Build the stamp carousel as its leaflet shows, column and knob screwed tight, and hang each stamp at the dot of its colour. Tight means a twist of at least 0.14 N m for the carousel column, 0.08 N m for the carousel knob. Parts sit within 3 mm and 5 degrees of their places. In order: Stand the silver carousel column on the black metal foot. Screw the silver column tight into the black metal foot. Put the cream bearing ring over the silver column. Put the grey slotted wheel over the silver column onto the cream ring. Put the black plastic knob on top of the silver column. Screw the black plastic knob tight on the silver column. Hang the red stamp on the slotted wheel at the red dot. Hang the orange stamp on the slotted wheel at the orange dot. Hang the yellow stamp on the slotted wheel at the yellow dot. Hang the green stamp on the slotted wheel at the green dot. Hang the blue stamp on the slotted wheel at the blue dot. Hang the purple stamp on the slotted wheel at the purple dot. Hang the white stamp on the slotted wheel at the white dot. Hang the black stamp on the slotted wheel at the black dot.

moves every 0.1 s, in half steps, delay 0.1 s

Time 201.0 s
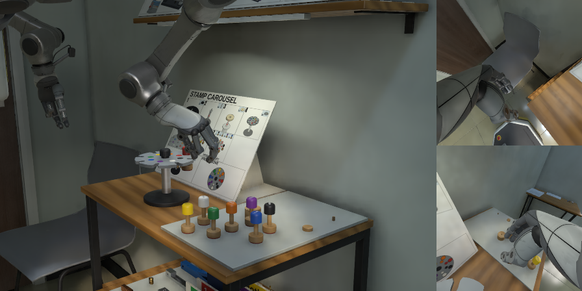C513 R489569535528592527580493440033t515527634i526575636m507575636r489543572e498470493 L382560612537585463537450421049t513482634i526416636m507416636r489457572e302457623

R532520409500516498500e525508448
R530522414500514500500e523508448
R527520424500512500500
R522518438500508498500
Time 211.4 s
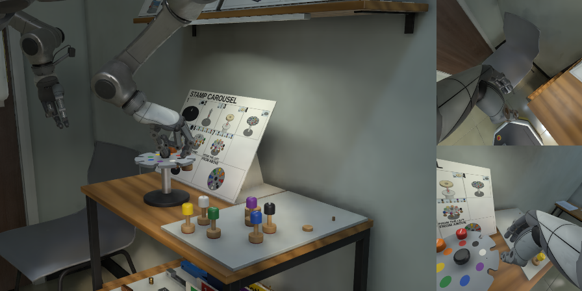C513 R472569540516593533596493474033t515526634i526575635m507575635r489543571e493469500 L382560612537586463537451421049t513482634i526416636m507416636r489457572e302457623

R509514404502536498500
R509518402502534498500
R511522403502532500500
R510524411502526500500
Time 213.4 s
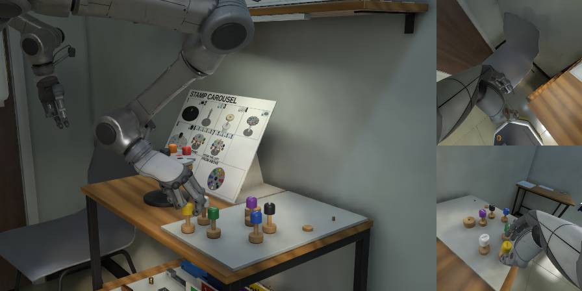C513 R481591507530592527578493438043t514521634i526580635m507580635r489543571e500491485 L382560612537586463537451421049t513482634i526416636m507416636r489457572e302457623

hold
Rt501506500i500496500m500496500
Rt502509500i500493500m500493500
Rt502512500i500490500m500490500
Rt502511500i500489500m500489500
Rt501506500i500489500m500489500
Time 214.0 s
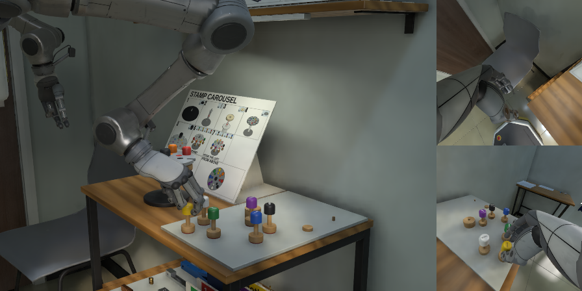C513 R481591507530592527578493438028t515530634i526574636m507573635r489543571e500491485 L382560612537586463537451421049t513482634i526416636m507416636r489457572e302457623

Rt500503499i499497499m500498499
Rt501509497i499498499m500498498r500501498
Rt502516494i498497498m500498497r500500497
R500484498500500502500t501514495i499495498m500496498r500500497
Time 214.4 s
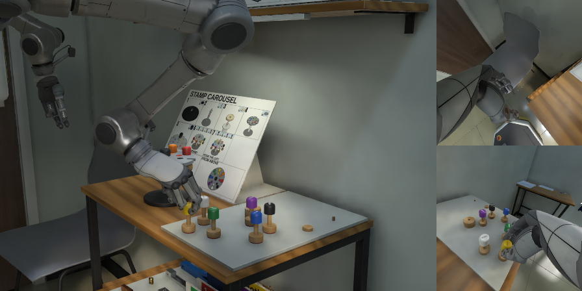C513 R481590507530592527578493438018t516533634i526568635m507568635r489543570e500491485 L382560612537586463537451421049t513482634i526416636m507416636r489457572e302457623

R500454500498500504500t501513496i499492498m500493498r500500497
R491428509496498504500t501512497r500500497
R478412522495498506500t500512497r500500497
R460424541496496504500t501513497r500501497e486442539
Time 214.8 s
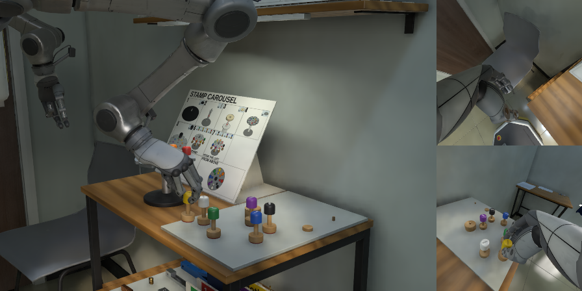C513 R480582508528593526578493438017t516535634i526568635m507568635r489544566e502484485 L382560612537586463537451421049t513482634i526416636m507416636r489457572e302457623

R442454559496494502500t501514496r500501497e468472567
R429480574498494502500t501514496r500501497e443484595
R425494577500494502500t501514496e437494595
R427498578502492500500t501513496r500501498e436504583
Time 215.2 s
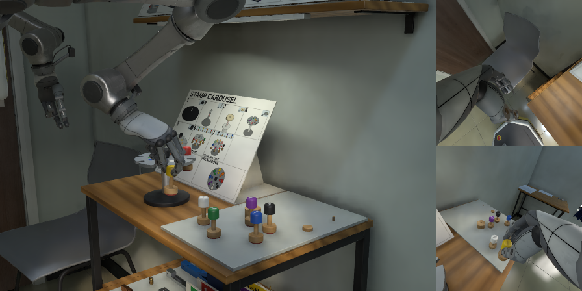C513 R469571520525594524580493441017t516535634i526568636m507567635r489545563e495476498 L382560612537586463537451421049t513482634i526416636m507416636r489457572e302457623

R427500576502492500500t501513496e428494584
R427502576502492500500t501513496r500502499e424492579
R427502574500492500500t501513496
R429498578500492502500t501513496
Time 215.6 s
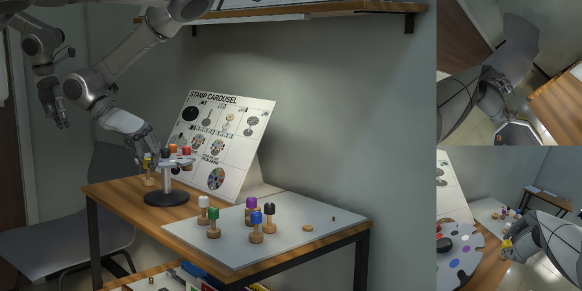C513 R453572537524594525583493445017t516535634i526568636m507567635r489546561e479476517 L382560612537586463537451421049t513482634i526416636m507416636r489457572e302457623

R433500578502492502500t501513496
R440498585502492500500t501513496
R449498592502492500500t501513496e447526531
R463498597502492500500t500513496e464546517
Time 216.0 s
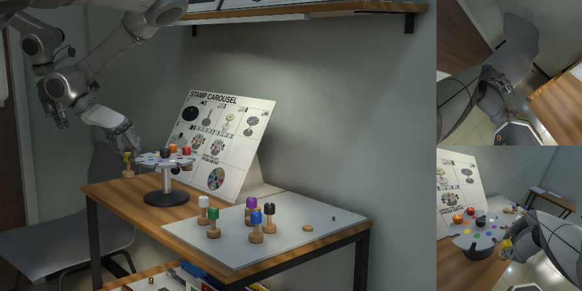C513 R439572555523594526586493450017t516535634i526568636m507567635r489547560e465478527 L382560612537586464537451421049t513482634i526416636m507416636r489457572e302457623

R479500598502492502500t500513496e477560506
R499500598504494500500t500513496e482566500
R521500596504494500500t500513496e484548501
R541500578504494500500t500513496e492518501
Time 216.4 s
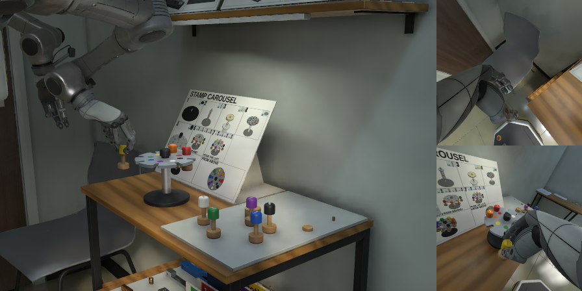C513 R433572577521594526588493454017t516535634i526568636m507567635r489547560e458489530 L382560612537586463537451421049t513482634i526416636m507416636r489457572e302457623

R558500551504494498500t500513496
R560498528504494498500t500513496m500495498e523498488
R551498509t500513496e532512479
R538498498t500513496e526514482
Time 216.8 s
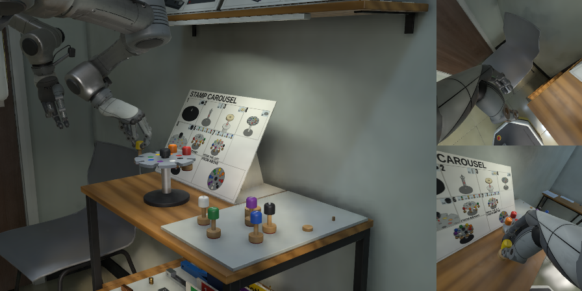C513 R443572590520594527590494457017t516535634i526568636m507567635r489547560e459491529 L382560612537586463537451421049t513482634i526416636m507416636r489457572e302457623

R520498496502498500500t500513496e513508491
R508498497t500513496e504506496
Rt500513496
Rt500513496
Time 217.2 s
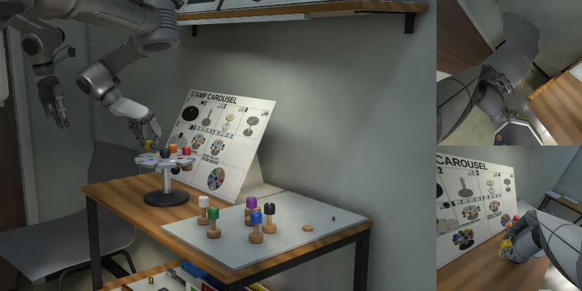C513 R448572590519594528591494458017t516535634i526568636m507567635r489547560e463493526 L382560612537586463537451421049t513482634i526416636m507416636r489457572e302457623

Rt500513496
Rt500513496
R503498490502500496500t500513496
R504500480505500492500t500513496
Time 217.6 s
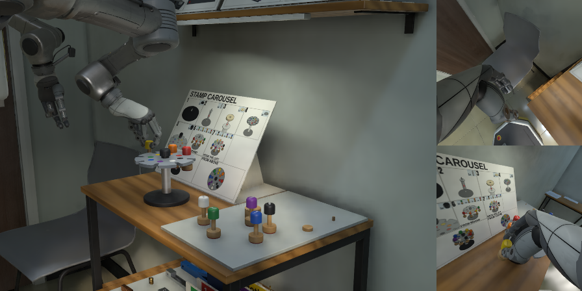C513 R448572590520594529591494458017t516535634i526568636m507567635r489547560e463493526 L382560612537586463537451421049t513482634i526416636m507416636r489457572e302457623

R509500473505500492500t500513496
R511500471503500494500t500513496
R513500473t500513496
R513502473t500513496
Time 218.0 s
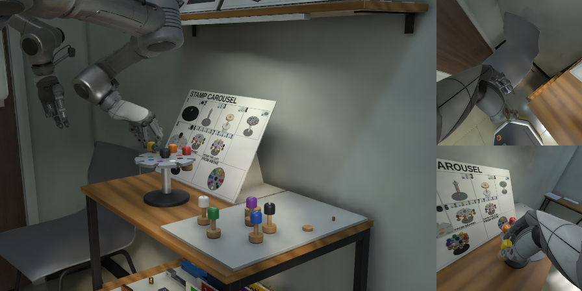C513 R451573585524592531590491458017t516535634i526568636m507567635r489547560e467493524 L382560612537586463537451421049t513482634i526416636m507416636r489457572e302457623

R514502475t500513496
R510506481t500513496
R505506488t500513496
Rt500513496
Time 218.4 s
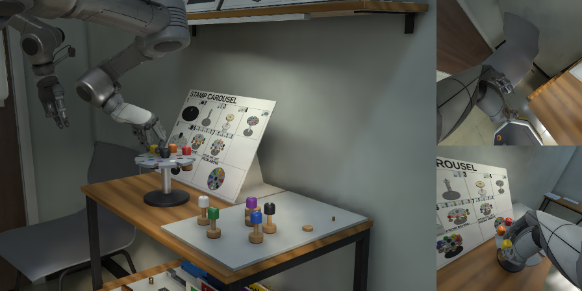C513 R453574581524592531590491458017t516535634i526568636m507567635r489547560e469493522 L382560612537586463537451421049t513482634i526416636m507416636r489457572e302457623

Rt500514496
Rt500514496
Rt500514496
Rt500507498i499497499m500497499
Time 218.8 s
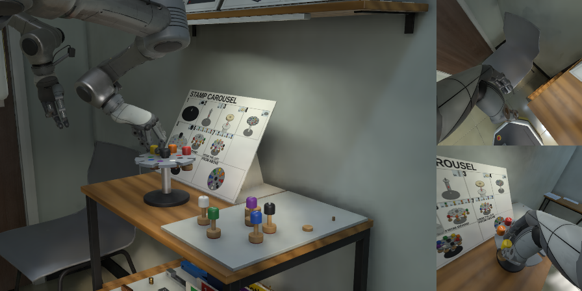C513 R453574581524592531590491458017t516535634i526568635m507567635r489547560e469493522 L382560612537586463537451421049t513482634i526416636m507416636r489457572e302457623

Rt500501500i500500501m500500501
Rt500499500i500501500m500501500
hold
Rt500500499i500501499m500502499
Rt500500499i500502500m500502500
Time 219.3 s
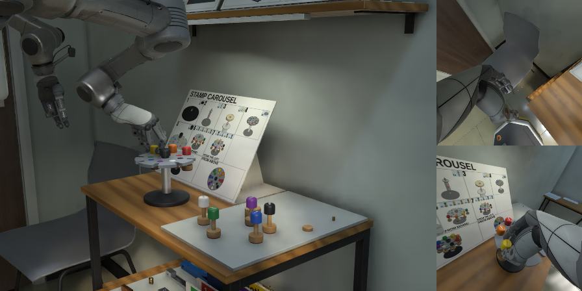C513 R453574581524592531590491458020t516532634i526569636m507568635r489547560e469493522 L382560612537586463537451421049t513482634i526416636m507416636r489457572e302457623

Rt499496500i500505500m500505500
Rt499493500i500506500m500506500r500498505
Rr500497507
Rt499497500r500497507
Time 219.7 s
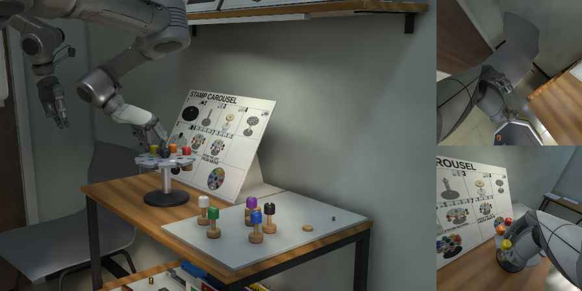C513 R453574581524592531590491458028t515529634i526573636m507572635r489546561e469493522 L382560612537586463537451421049t513482634i526416636m507416636r489457572e302457623

Rr500499506
hold
R500484496r500500503
R501456494e503458506
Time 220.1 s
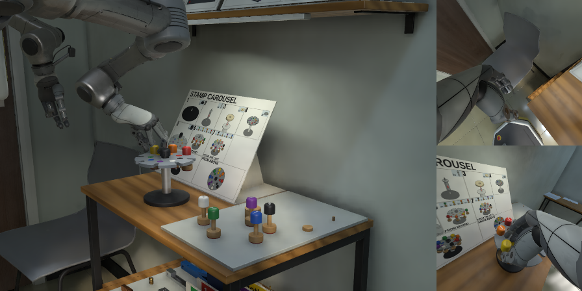C513 R453574581524592531590491458034t514526634i526576635m507575635r489544570e470492522 L382560612537586463537451421049t513482634i526416636m507416636r489457572e302457623

R511450473500504500500e516448497
R526468436500508500500e532452483
R538490411500512500500e545458470
R543502402500514500500e545476464
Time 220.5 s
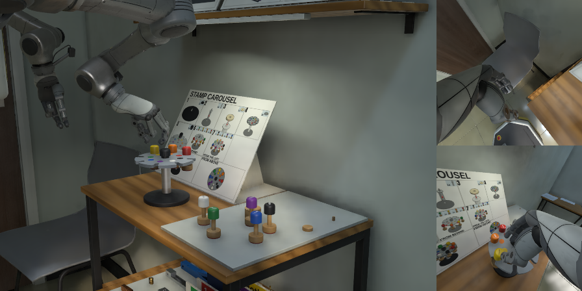C513 R457566573525592531589491455034t514526634i526576635m507575635r489543571e476481519 L382560612537585463537450421049t513482634i526416636m507416636r489457572e302457623

R541506399500516500500e541470466
R541506399500516502500e531454473
R539506399498516500500e531466471
R539506399498516500500e540488457
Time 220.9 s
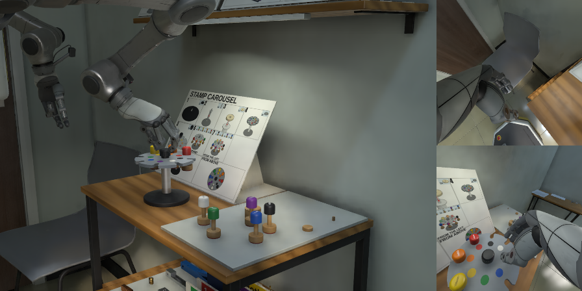C513 R465567554528591530584492447034t514526634i526576635m507575635r489543571e483475513 L382560612537586463537451421049t513482634i526416636m507416636r489457572e302456623

R541508399498516500500e545500448
R544508398500516502500e547500442
R544510398500514502500
R541512399498514500500
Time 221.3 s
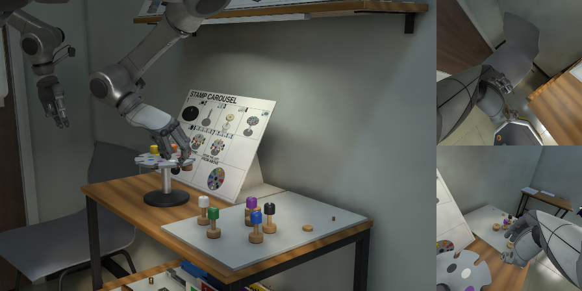C513 R475569530530592527577493437034t514526634i526576635m507575635r489543571e494473499 L382560612537586463537451421049t513482634i526416636m507416636r489457572e302456623

R541514401498514500500
R541518405500514500500
R540520411500512500500
R537522421498508500500
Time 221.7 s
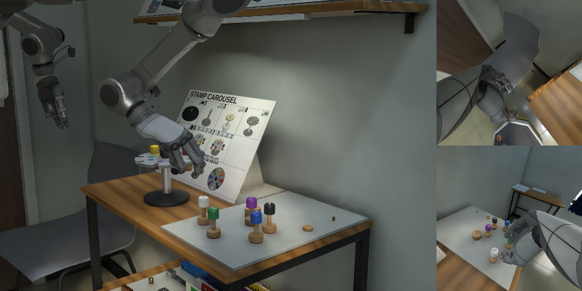C513 R484573510532592524571493430034t514526634i526576635m507575635r489543571e502475484 L382560612537586463537450421049t513482634i526416636m507416636r489457572e302456623

R532520435500506500500
R523516448500506500500
R515510465
R507504485
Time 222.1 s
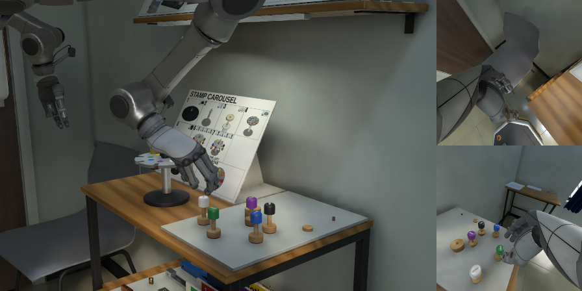C513 R490577498533592522568493427034t514526634i526576635m507575635r489543571e505476476 L382560612537586463537451421049t513482634i526416636m507416636r489457572e302456623

R501500494
hold
hold
R506520503t499497500i500503500m500504500
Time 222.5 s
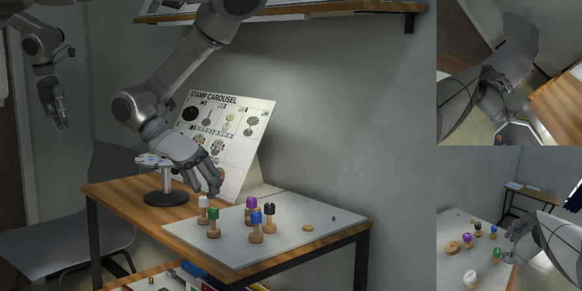C513 R491578496533592522567493426034t514526634i526576635m507575635r489543571e506476475 L382560612537586463537451421049t513482634i526416636m507416636r489457572e302456623

R513540507t499496500i500504500m500505500
R517548508
R517544508
R512536505t500499500
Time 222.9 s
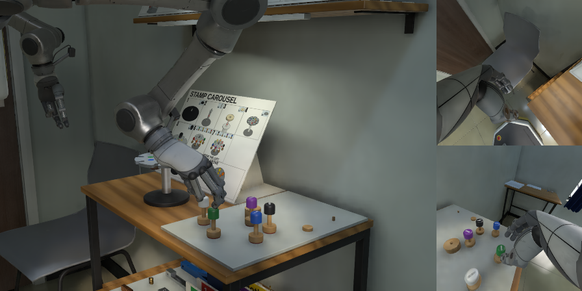C513 R493584498534592522567493426041t514522634i526579635m507579635r489543571e505481476 L382560612537586463537451421049t513482634i526416636m507416636r489457572e302456623

R508524503
R504512498
hold
hold
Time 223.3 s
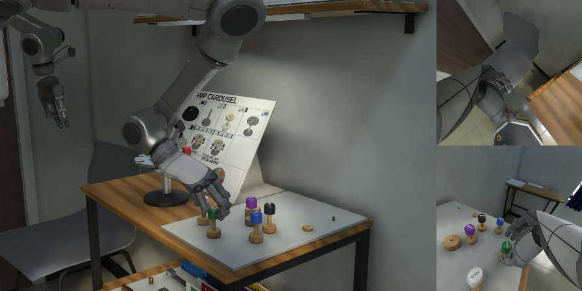C513 R495590499534592522567493426042t514522634i526580635m507580635r489543571e505485476 L382560612537586463537451421049t513482634i526416636m507416636r489457572e302456623

hold
Rt501504500i499496500m500497500
Rt501507500i499493500m500494500
Rt502510500i500490500m500491500
Rt502511500i500489500m500489500
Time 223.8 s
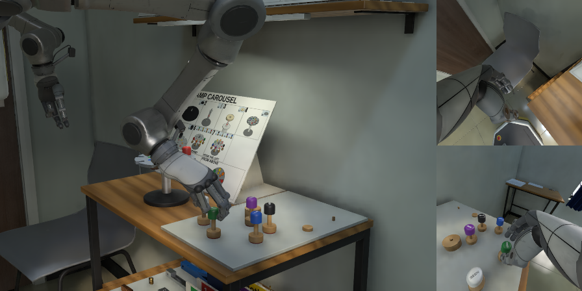C513 R495590499534592522567493426033t515526634i525575636m507576635r489543571e505485476 L382560612537586463537451421049t513482634i526416636m507416636r489457572e302456623

Rt502510500m500489500
Rt500503500i500494500m500495500
Ri500498499m500500499
Rt501508497i499496498m499498498r500500498
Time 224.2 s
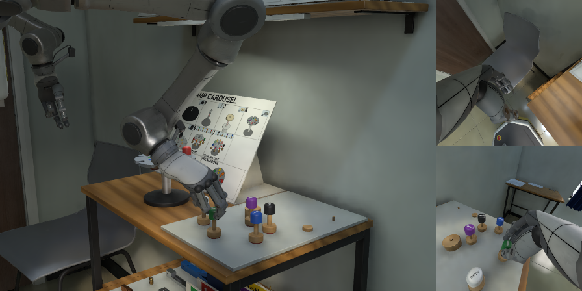C513 R495590499534592522567493426019t515532635i526567636m507567636r489543571e505485476 L382560612537586463537451421049t513482634i526416636m507416636r489457572e302456623

Rt501514496i499495498m499496498r500500497
Rt501515495i499494498m499494498r500500497
R498482500t501514496i499493498r500500497
R498452500498500502500t501513496i499492498m500493498r500500497
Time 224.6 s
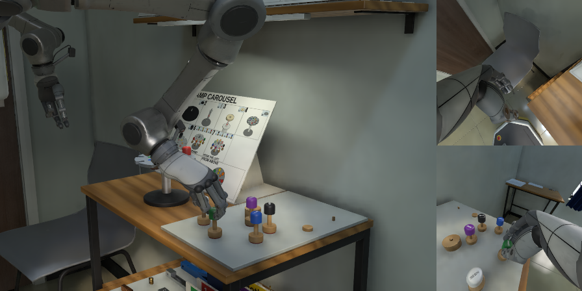C513 R495590499533592522567493426017t516534634i526567635m506568635r489544569e505485476 L382560612537586463537451421049t513482634i526416636m507416636r489457572e302456623

R493426507495498506500t501513496r500500497
R478414522495494508500t501513496r500500497e499426510 Le504500502
R458426540497488506500t501513496r500501497
R437456556498482502500t501513496r500501497
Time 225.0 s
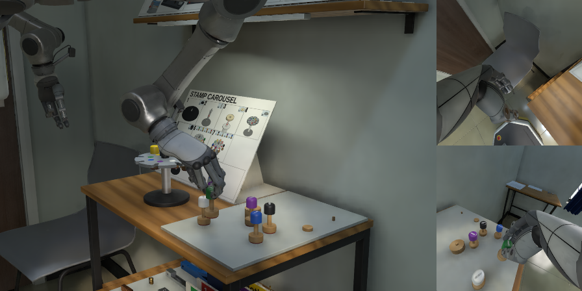C513 R493577502530593520569494428016t516534634i526566635m507567635r489544565e505473476 L382560612537586463537451421049t513482634i526416636m507416636r489457572e302456623

R424484567498480500500t501513496r500501497
R419496573500478500500t501513496i498493498r500501498
R419500573500478500500t501513496
R417502569500478500500t501513496r500502499
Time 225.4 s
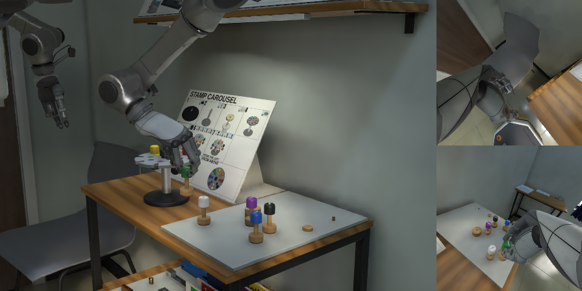C513 R478571516526594523579493439016t516534634i526566635m507567635r489545561e499472491 L382560612537586463537451421049t513482634i526416636m507416636r489457572e302456623

R418500567502476500500t501513496
R417500569502476502500t500513496
R419500571500478502500t500513496
R419500571502478500500t500513496
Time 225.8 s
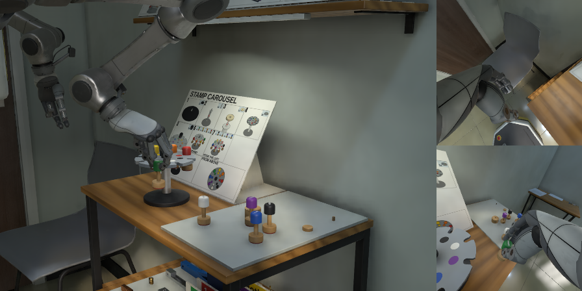C513 R460572532522594527588493453016t516534634i526566636m507567635r489547560e487476508 L382560612537586463537451421049t513482634i526416636m507416636r489457572e302456623

R419500571502476500500t500513496
R421500571502476500500t500513496
R431498576502478500500t500513496
R444498585502478502500t500513496
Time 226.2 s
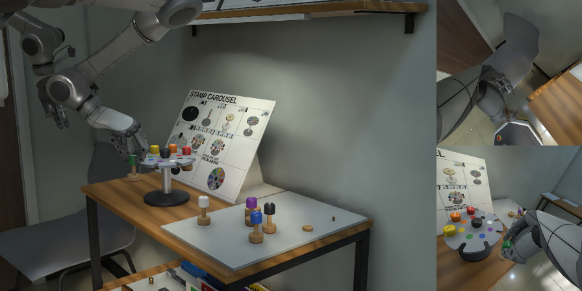C513 R443572548517594530595493468016t516534634i526566636m507567635r489547560e473479522 L382560612537586463537451421049t513482634i526416636m507416636r489457572e302456623

R464498585502480502500t500513496
R489498579502482500500t500513496
R506496565502486500500t500513496
R520498546502488500500t500513496
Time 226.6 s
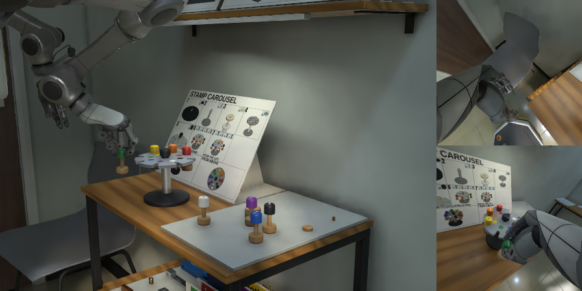C513 R434572567513594532598493482016t516534634i526566636m507567635r489547560e463477528 L382560612537586463537451421049t513482634i526416636m507416636r489457572e303456623

R520498526t500513496
R513498509502496500500t500513496
R506496503t500513496
Rt500513496
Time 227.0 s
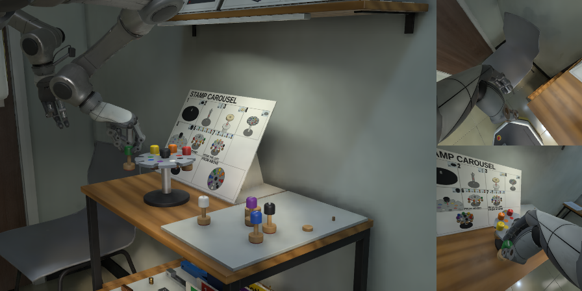C513 R437572574511594533599493488016t516534634i526566636m507567635r489547560e464476528 L382560612537586463537451421049t513482634i526416636m507416636r489457572e303456623

R500498498t500513496
Rt499513496
Rt499513496
R507498495t499513496
R517500492t499513496
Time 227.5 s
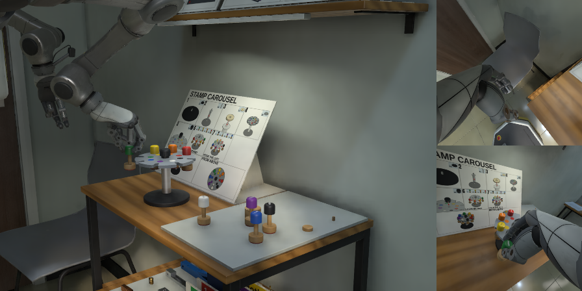C513 R438572574511594533599493488016t516534634i526566636m507567635r489547560e464476528 L382560612537586463537451421049t513482634i526416636m507416636r489457572e302456623

R525502490t499513496
R527502488t499513496m500494497
R527500490t499513496
R527500490t499513496
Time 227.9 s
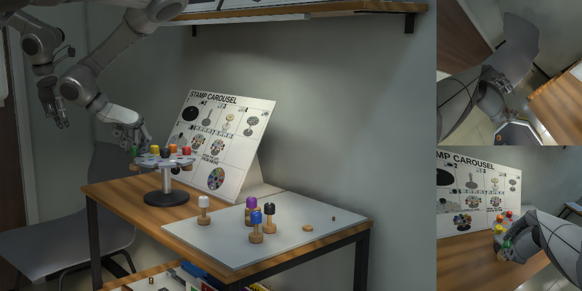C513 R442573573511594533599493488016t516534634i526566636m507567635r489547560e467475526 L382560612537586463537451421049t513482634i526416636m507416636r489457572e303456623

R523502492t499513496
R517506493t499513496
R509506495t499513496
R504502496t499514496
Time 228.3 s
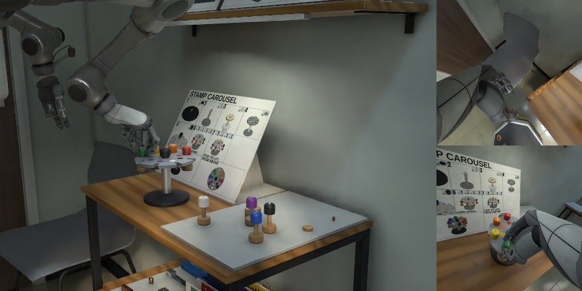C513 R447574572510594533599493488017t516534634i526566635m507567635r489547560e470475524 L382560612537586463537451421049t513482634i526416636m507416636r489457572e302456623

Rt499514496
Rt499514496i499495498
Rt499514496
R500498496t499514496
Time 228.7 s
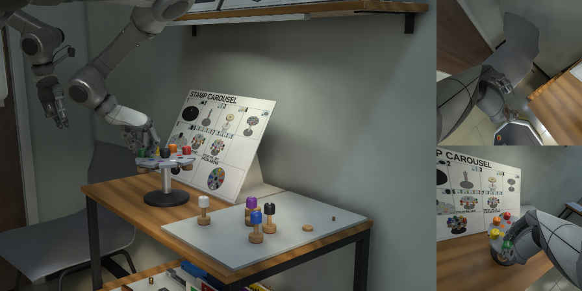C513 R447574572510594533599493488017t516533634i525565635m507566634r489547560e471475524 L382560612537586463537451421049t513482634i526416636m507416636r489457572e303456623

Rt499514496m500496499
Rt499514496
Rt499514496
Rt499509498i499497499m500497499
Rt500501500i500499500m500499500
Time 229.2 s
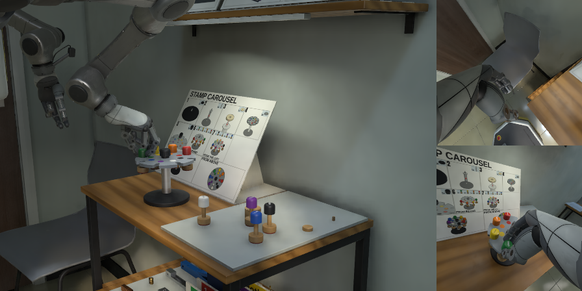C513 R447574572510594533599493488017t516533634i525565635m507566635r489547560e470475524 L382560612537586463537451421049t513482634i526416636m507416636r489457572e303456623

Rt500499500i500501500m500501500
hold
R500500498t500500499i500502500m500502500
hold
